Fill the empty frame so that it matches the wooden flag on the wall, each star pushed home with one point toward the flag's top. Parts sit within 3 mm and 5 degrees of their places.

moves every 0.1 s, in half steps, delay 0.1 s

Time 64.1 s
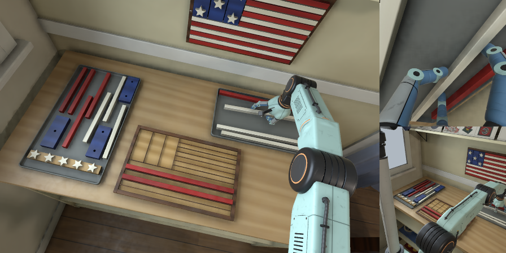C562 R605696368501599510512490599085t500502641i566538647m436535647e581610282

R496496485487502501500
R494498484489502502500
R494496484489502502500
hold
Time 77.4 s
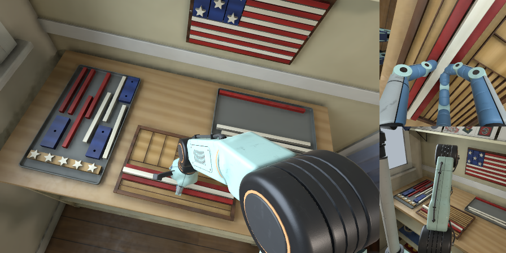C562 R510691296492599493521509597010t500481646i507508643m494508643e533555257

Rt500505498i498497498m502497498
Rt500499500i499500500m500499500
Rt500498500i502501500m498501500
Rt500496500i504502500m496502500
hold
Rt500497500
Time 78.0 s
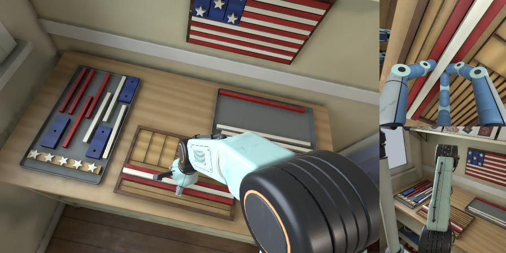C562 R510691296492599493520509597017t500478646i510510643m491510643e533555257

hold
Rt500498500
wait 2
R500492500
R500482500
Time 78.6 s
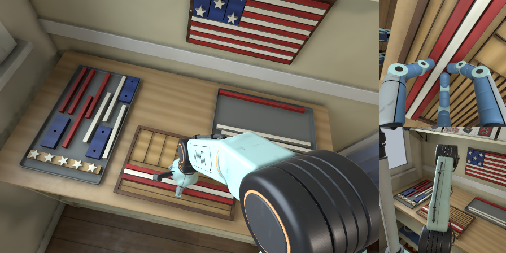C562 R510690296492599493520509597020t500475646i511510643m490510643e534555257

R500478500t500502501i504501502m494502502
R502480504i507501503m492502503
R514470519t500501501i507501503m491502503
R530462534i506501502m494501502
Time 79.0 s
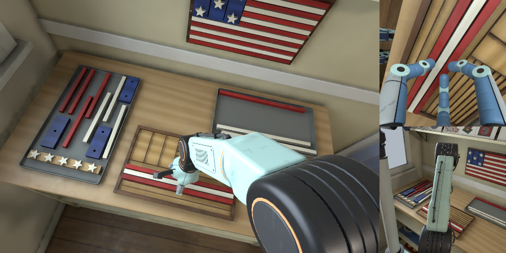C562 R511685297492599493520509598026t500477647i517511645m484512645e535552255

R548476547503500499500m496500501
R562496558508500498500
R566506566509500497500
R566506566511500495500
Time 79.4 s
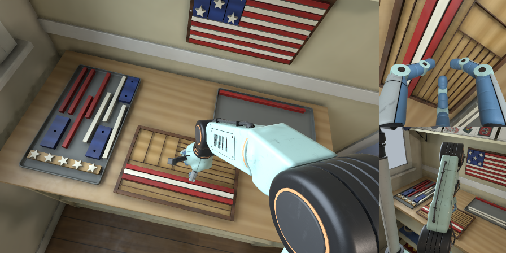C562 R524682310493600497520504598030t500476647i520512646m480512646e542553257

R568504565511500495500
R568504565511500495500
R568506565511500495500
R565504565511500495500
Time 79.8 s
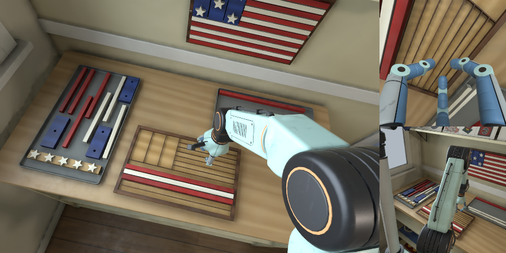C562 R537683322495600504520497598031t500476647i520512646m480512646e547556261

R565504565509500497500
R562504566509500497500
R565504565511502495500
R568504565511502495500
